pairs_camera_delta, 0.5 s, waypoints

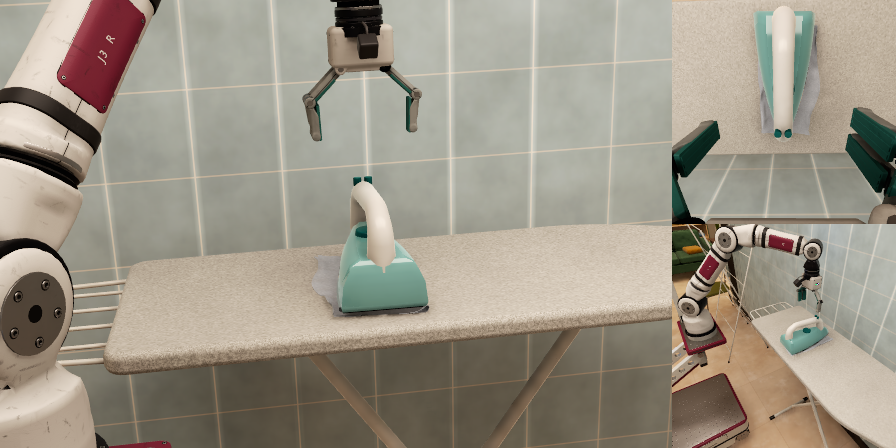R 39 -123 1160, 6 96 29, -99 8 -9, 120. Camera 1302, -5 -96 -28

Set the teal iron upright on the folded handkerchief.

position x=-1 y=-13 z=-4 rotation rx=-0.2 ry=+0.0 rz=+0.1
